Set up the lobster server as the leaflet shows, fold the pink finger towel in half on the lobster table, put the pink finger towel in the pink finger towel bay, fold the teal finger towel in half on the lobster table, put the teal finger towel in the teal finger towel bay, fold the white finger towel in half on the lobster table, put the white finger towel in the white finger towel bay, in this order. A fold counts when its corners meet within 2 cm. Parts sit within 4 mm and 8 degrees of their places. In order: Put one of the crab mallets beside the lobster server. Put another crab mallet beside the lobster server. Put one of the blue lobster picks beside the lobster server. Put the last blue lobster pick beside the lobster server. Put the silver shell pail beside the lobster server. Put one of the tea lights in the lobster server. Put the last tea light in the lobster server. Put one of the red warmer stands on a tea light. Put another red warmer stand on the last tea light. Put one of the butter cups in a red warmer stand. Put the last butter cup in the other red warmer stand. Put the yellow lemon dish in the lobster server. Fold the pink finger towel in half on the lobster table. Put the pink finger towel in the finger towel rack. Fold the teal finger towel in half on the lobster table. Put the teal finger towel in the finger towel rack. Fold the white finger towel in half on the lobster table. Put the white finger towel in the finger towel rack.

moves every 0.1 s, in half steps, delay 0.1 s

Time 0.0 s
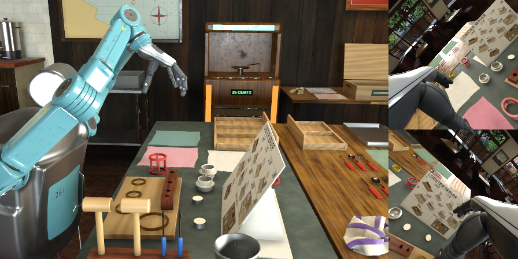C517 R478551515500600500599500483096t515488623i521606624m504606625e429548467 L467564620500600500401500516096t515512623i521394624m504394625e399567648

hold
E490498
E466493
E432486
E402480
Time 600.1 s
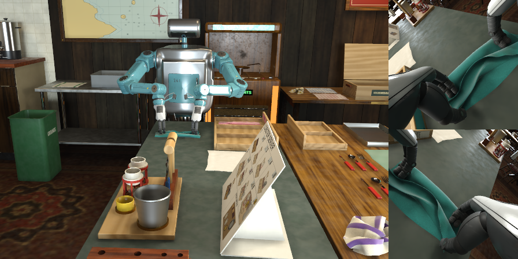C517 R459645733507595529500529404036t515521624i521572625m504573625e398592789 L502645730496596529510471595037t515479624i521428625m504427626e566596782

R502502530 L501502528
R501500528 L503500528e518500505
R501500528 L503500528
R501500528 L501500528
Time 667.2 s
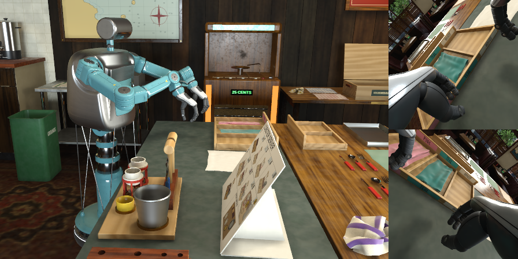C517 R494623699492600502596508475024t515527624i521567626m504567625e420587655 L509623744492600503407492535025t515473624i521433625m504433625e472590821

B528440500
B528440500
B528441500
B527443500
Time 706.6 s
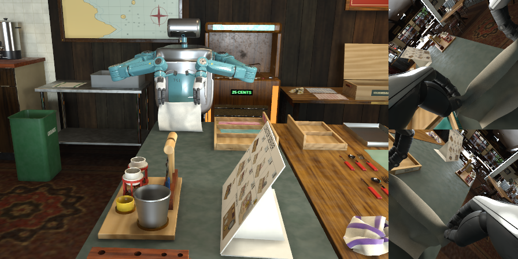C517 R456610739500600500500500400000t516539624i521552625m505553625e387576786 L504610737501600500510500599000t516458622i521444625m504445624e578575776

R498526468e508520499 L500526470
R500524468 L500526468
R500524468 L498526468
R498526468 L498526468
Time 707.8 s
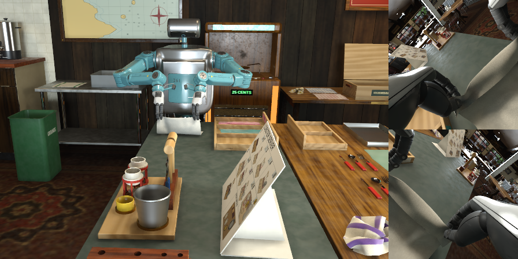C517 R455626718500600500500500400000t516539624i521552625m505553625e395583784 L503626716501600501510499599000t516458622i521444625m504445624e570582775

R498516464498500500500 L498516462
R498514464 L498516462
R498516462 L498516462498500500500
R498516462498500500500 L500516464
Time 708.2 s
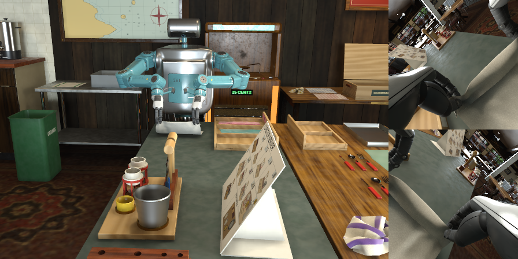C517 R455630711500600500500500400000t516539624i521552625m505553625e400583783 L503630708501600500510500599000t516458622i521444625m504445624e566583774

R500518464 L500518464
R498522466 L500522466498500502500
R498526470e520502497 L498526470
R498530476e520504495 L500530474498500500500
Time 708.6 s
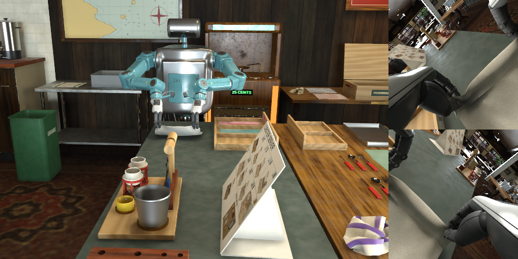C517 R454634703500600500500500400000t516539624i521552625m505553625e405584781 L502634701500600499511501599000t516458622i521444625m504445624e561584773

R499532478498500500500e520508497 L499534478
R499536480e522512499 L499536480
R499536482e522512501 L499534482
R499532484 L501532484
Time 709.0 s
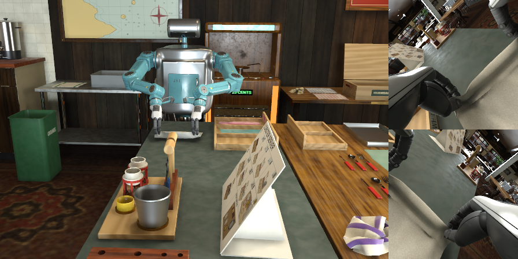C517 R454641698500600499500499400000t516539624i521552625m505553625e410586781 L502641696500600499511501599000t516458622i521444625m504445624e556587773

R499526486 L499526488
R499520490 L499520490
R499514492 L499514492
R500506496
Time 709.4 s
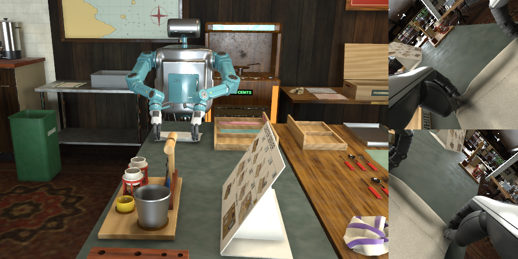C517 R454646696500600499500499400000t516539624i521552625m505553625e414588781 L502646693500600499511501599000t516458622i521444625m504445624e553588773

hold
hold
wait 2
R498500500
hold
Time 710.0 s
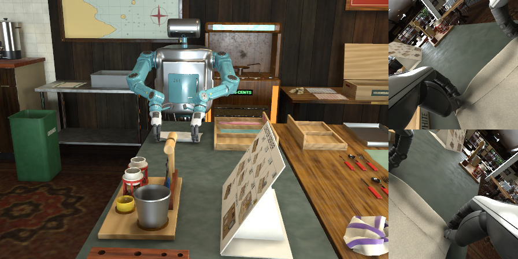C517 R454647695500600499500499400000t516539624i521552625m505553625e414588781 L502647693500600498511502599000t516458622i521444625m504445624e553588773

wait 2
Rt501511496i500493497m500498499 Lt500493498i499505498m501500500
Rt500500499i500504500m500507500 Lt499504500i499497500m500493501
Rt499487501i500516501m500515501 Lt499516502i500487501m500486502
Rt499482501i500519501m500518501 Lt499520502i500484501m500485501
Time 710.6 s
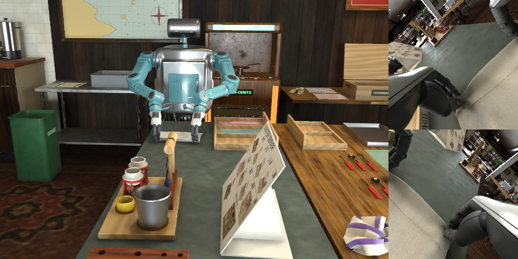C517 R454647695500600499500499400001t516539623i521554625m505556624e413588781 L502647693500600498511502599003t516460622i521443624m504441624e553588773

hold
hold
hold
hold
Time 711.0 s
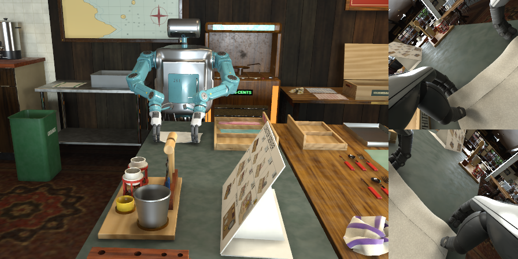C517 R454647695500600499500499400035t515522624i521572626m504572626e413588781 L502647693500600498511502599035t515478624i521428626m504428625e553588773

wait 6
R500498500 L500498500
R500496500 L500496500
R500492500 L500490500
R500486500 L500486500
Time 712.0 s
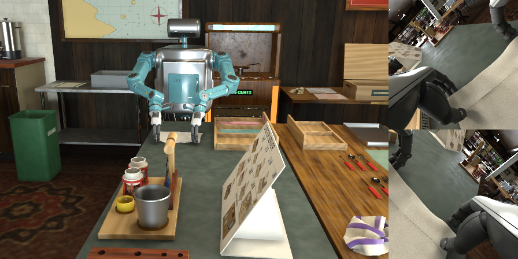C517 R454646695500600499500499400036t515521624i521572626m504572626e413587781 L502646693500600498511502599036t515478624i521427626m504428625e553588773

R500482504 L500482502
R500480506502500500500 L498480504502500500500
R501480510504500500500 L496478506504500500500
R501480516506500500500 L497480510506500500500
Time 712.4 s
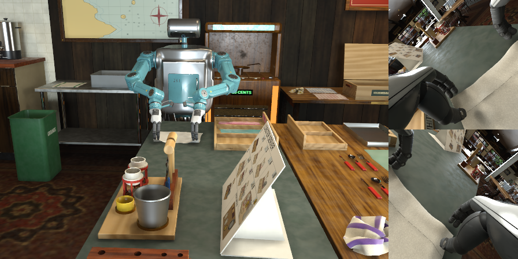C517 R454642696500600500500500400036t515521624i521572626m504572626e411586780 L502642694500600499511501599036t515478624i521427626m504428625e554586772

R501482520508500499500 L499484514508500499500
R502486524510500499500 L499488518510500499500
R502492524510500499500 L499492518510500499500
R501498522510500499500 L497496516510500497500
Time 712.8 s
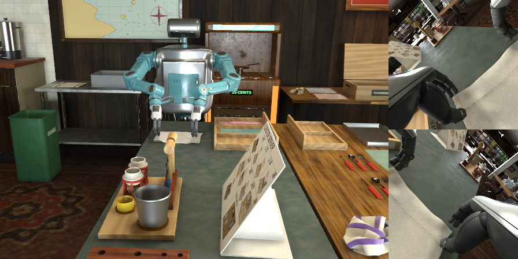C517 R454639701501600505500505400036t515521624i521572626m504572626e408585781 L502639697500600505511495599036t515478624i521427626m504428625e555585772

R501500518508500501500 L499498514508500497500
R501500512 L499500508
R502500506502500500500 L500502504502500500500
hold
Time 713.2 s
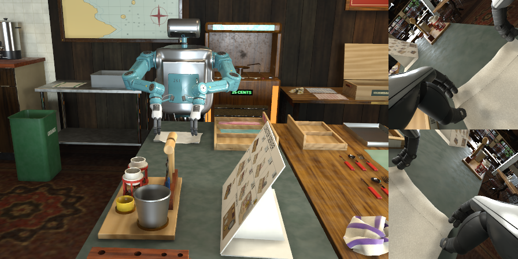C517 R454639704500600510500510400036t515521624i521572626m504572626e408585781 L501639700502600509510490599036t515478624i521427626m504428625e555585772

hold
R500500500
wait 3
L498498502
hold
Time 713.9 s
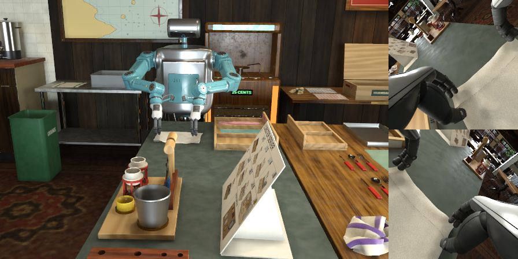C517 R454639705500599510500510401036t515521624i521572626m504572626e408585781 L501639700502599510510490599036t515478624i521427626m504428625e555585772

hold
hold
R498504500 L502504500
R498510502502500500500 L504510498e500496500
R498516504 L504516498502498500500
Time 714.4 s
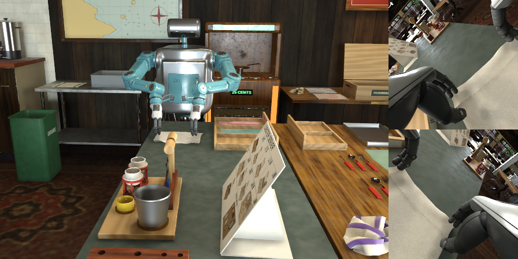C517 R454640705500599511500511401036t515521624i521572626m504572626e408585781 L502640700502599510510490599036t515478624i521427626m504428625e555584772

R500518504 L504518498
R498522502 L502522500
R496522502 L502522498
R498520502 L502518500
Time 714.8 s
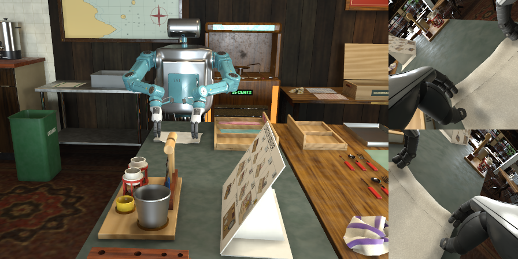C517 R454644706500599511500511401036t515521624i521572626m504572626e408587782 L502644700502599511510489599036t515478624i521427626m504428625e554586772

R498516500 L502516500
R500512500 L500512500
R500508500 L498510500
R500504500
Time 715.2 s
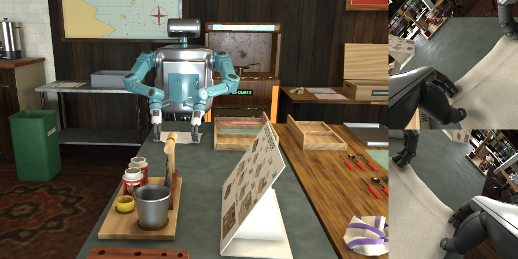C517 R454647706500599511500511401036t515521624i521572626m504572626e408588782 L502647700502599511510489599036t515478624i521427626m504428625e553587772

hold
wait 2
R500502500502500500500 L500502500
R500506500 L502506502502502502500
R500508500 L502508502
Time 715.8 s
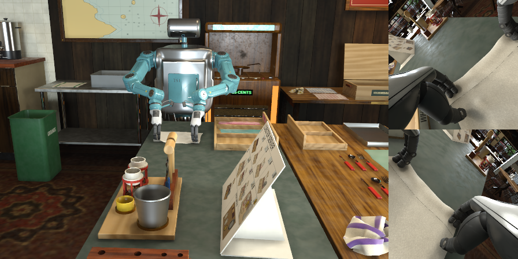C517 R454647706501599512500512401036t515521624i521572626m504572626e409588782 L502647700502599511510489599036t515478624i521427626m504428625e553587773

R500510502 L500508500
L500508500i500501500
Ri500501500
Rm499501500 L500508504
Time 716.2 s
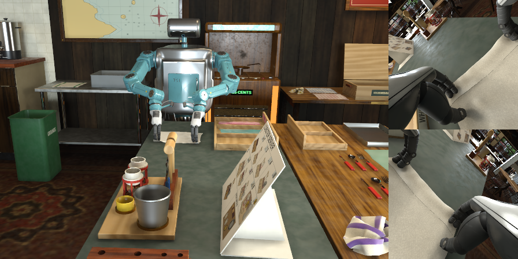C517 R454647705501599511500511401036t515521624i521572626m504572625e409589782 L502648700501599511511489599036t515479624i521428625m504428625e553587773

R501508508 L501508508m500499501
R499506514504500500500 L501508516
R499506522 L502508524
R502506528i501498499 L504506528
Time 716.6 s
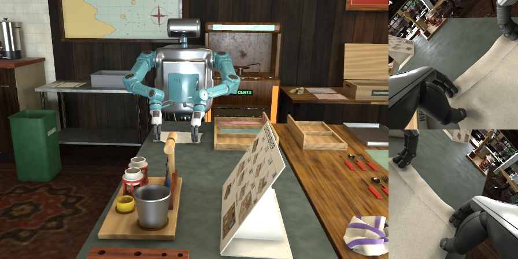C517 R454647707501599511500511401037t515521624i521574626m504573625e407589783 L502647701501599510511490599037t515479624i521427626m504427625e556588773

R502506530 L504506530
R500506530m501500500 L502506532i500502499m500501500
R500504530i500498500 L502506532
R500504530i500499500m501499500 L502504530
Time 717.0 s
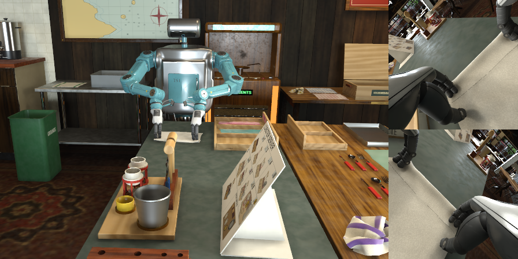C517 R454647713501599512500512401037t515521624i522572625m504573625e403591785 L503647707501599511511489599036t515479624i521428625m504427625e561589775

R502504528 L504504530i500499500
R502504528i500501500 L502504532
R502504530 L504504532
R500504528m500499500 L502504528m500501500
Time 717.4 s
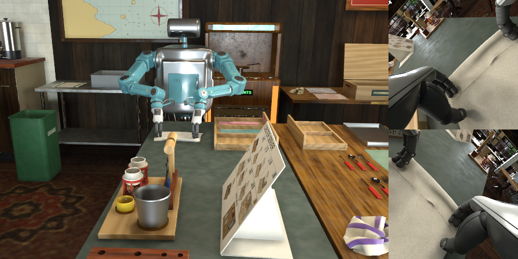C517 R455648718501599512500512401036t515521624i522572625m505573625e399592786 L503647713501599511511489599036t515479624i521428625m504427625e565591776

R500504526i499500501 L502504526
R501504520m499498501 L501504520
R501504514 L501504514
R499506510i500498500 L501504510m500502500
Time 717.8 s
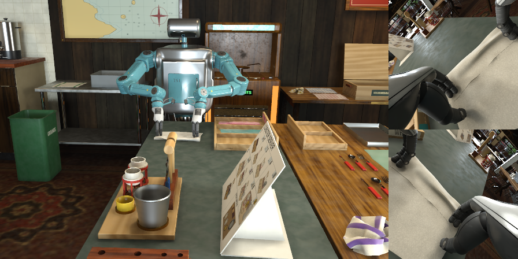C517 R455647723501599512500512401037t515521624i521574626m504572626e397593788 L504647718501599511511489599036t515479624i521428625m504427625e567591778

R498506506
hold
Ri500498500
Rm500500499 Li500500501
Ri500498499 Lm499500500
hold
R500506502502502502500 L500506500504498498500
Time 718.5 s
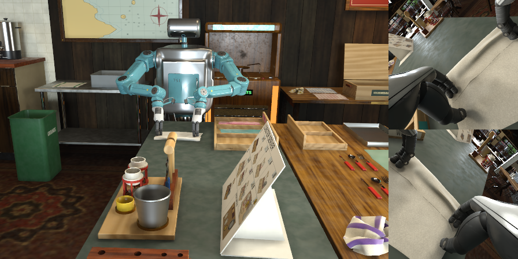C517 R455647724501599512500512401036t515521624i521572625m504572625e397593788 L503647719501599511511489599036t515479624i521428626m504429625e568591778

hold
R500506506 L502506506m500499500
R501506512 L503506512m501499500
R499504518504500500500i501499500m501500501 L503506518
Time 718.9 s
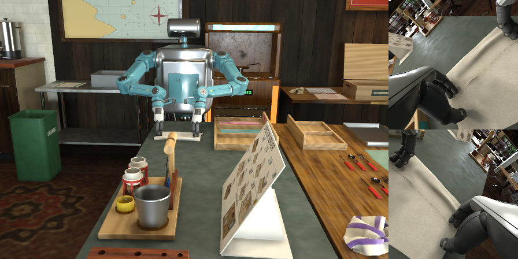C517 R455648724500599512499512401036t515521624i521572625m504572625e397593788 L504647719501599512510488599036t515479624i521427626m503428625e568591778

R500504524 L504506524
R502506526502500500500m501500501 L504506528i500502499
R502506528 L504506530
R500504530i499501500 L506504530i500503499
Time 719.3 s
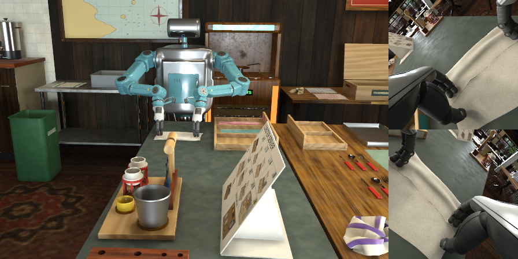C517 R455647728500599512499512401036t515521624i522571625m505573625e394594789 L504647724501599512510488599037t515479624i521427625m504428625e570592779

R500504530m499500500 L506502530
R500504528 L504502530
R500504528m499499500 L504502528
R500504528 L504502528
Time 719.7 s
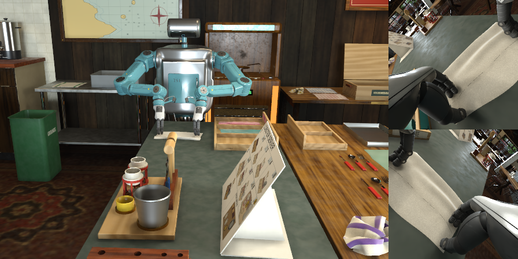C517 R455647734500599513499513401036t515521624i521572625m504573625e392595791 L505647730501599512510488599036t515479624i521429625m504428625e573593781

R500504528 L504502528
R500504526 L504502526i500500501
R500504524 L503502522
R501504520 L503504518
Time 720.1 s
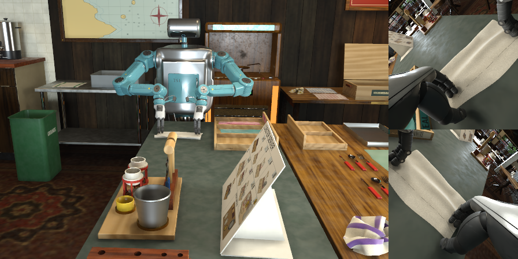C517 R455647739500599513499513401036t515521624i521572625m504573625e390596793 L506647735502599512510488599036t515479624i521428625m504428625e576594783

R501504516 L503504514i500501500m499500501
R501504510i500500501m501499500 L503504510
R499504508 L500504506m500501500
L500506504m500501499
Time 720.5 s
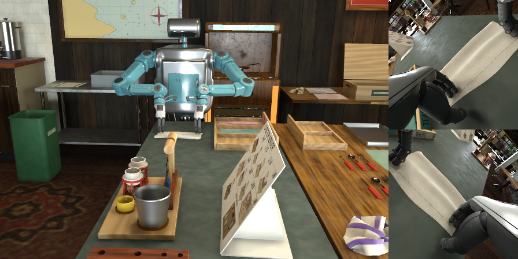C517 R456647742500599513499513401036t515521624i521573626m504572625e390596794 L506647737501599512510488599037t515479624i521427626m504427626e577594783

Ri501499500 Li500502499
R500506502
Ri500498499
hold
Ri500498500m499501500 Lm501499501
Ri500498500
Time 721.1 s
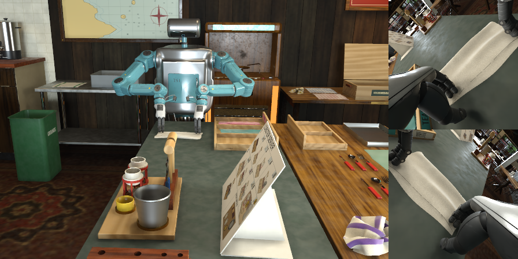C517 R456647742500599513499513401036t515521624i521573625m504572625e390596794 L506647738502599512510488599036t515479624i521428625m504428625e577594783

Li500502500
hold
R498506504 L500506502
R498508506i500498500 L500506504
R499506508 Lm500499500
R499506510 L502504506
R499506510 L502506506
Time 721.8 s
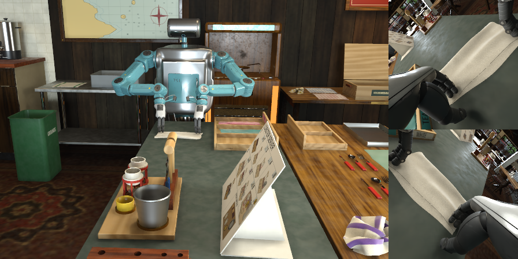C517 R456647743501599512499512401036t515521624i521573625m504573625e389597794 L506647738502599512510488599036t515479624i521428625m505427625e577594783

R499506510
R499506508m501500500 L500504504m499500500
hold
L500506502m499501500
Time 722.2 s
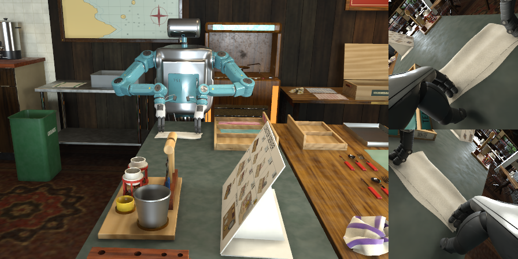C517 R456647744501599512499512401036t515521624i521573625m504573625e389597794 L506647739501599512510488599036t515479624i521428625m504427625e577594784

Ri500497500 Li499501501
hold
L502506502m500500501
Rm499499500 Lm501500501
Lm501500500
hold
Li500500499
hold
Ri499498499 L502506502
R498500504 L502500500
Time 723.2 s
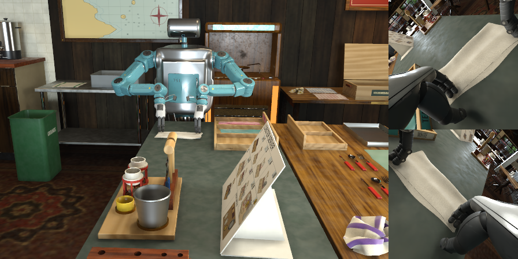C517 R456647744501599512499512401035t515521624i521571625m504572625e389597794 L506647739501599512510488599036t515479624i521428625m504428625e577595784

R498494502 L502492500
R500482500 L500482498
R500472496i500501500 L498472496
R499468486498500500500i501502501 L497468486498500500500
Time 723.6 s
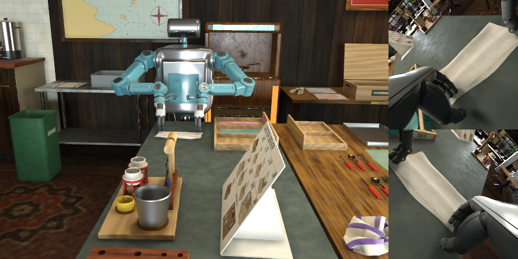C517 R455644744500599513499513401035t515521624i520570625m504572625e389596794 L507644739502599513510487599036t515479624i521428625m504428625e577593783

R500468476496500500500 L496468476496500500500
R502474466494500500500 L496476468494500500500
R499482460492500501500 L496482462494500500500
R499486456492500501500 L495486458492500501500
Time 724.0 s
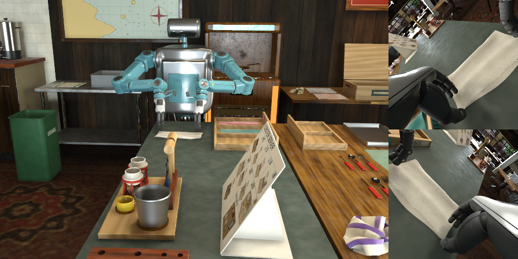C517 R455639737500600509499509400036t515521624i521572626m504572625e390593791 L506639732501600509510491599036t515479624i521428625m504428625e576591781

R499488456492500501500 L495488458492500501500
R499490458492500501500 L495488458492500501500
R499490458492500501500 L493488458492500501500
R499488458492500501500 L493488458492500503500
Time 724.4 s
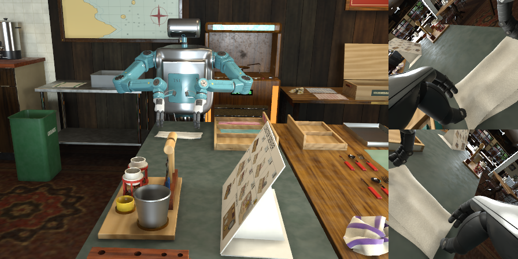C517 R455636728499600504499504400036t515521624i521572626m504572625e393592789 L505636723501600504510496599036t515479624i521428625m504428625e573590779

R501488458492498499500 L493488460492502503500
R500490462492498499500e507488490 L498490464492500501500e491488491
R500490468492500501500 L498492468492500501500
R500492474494500500500 L496492474494500500500
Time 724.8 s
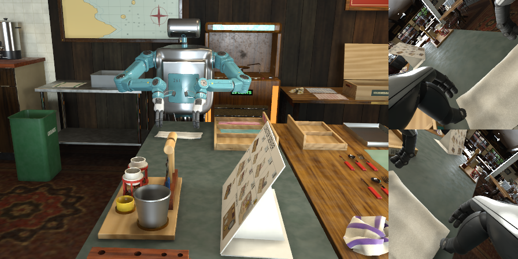C517 R455634719500600498500498400036t515521624i521572626m504572625e395589787 L504634715500600498510502599036t515479624i521428625m504428625e570588777

R501494478496500500500 L497492478496500500500
R499496484 L497494484496500500500
R499496488498500500500 L497498488
hold
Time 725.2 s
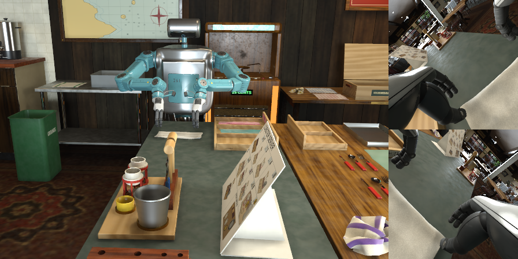C517 R455633716500600496500496400036t515521624i521572626m504572625e396589786 L503633711500600496510504599036t515479624i521428625m504428625e569587776

L500498498
hold
hold
hold
L500502500
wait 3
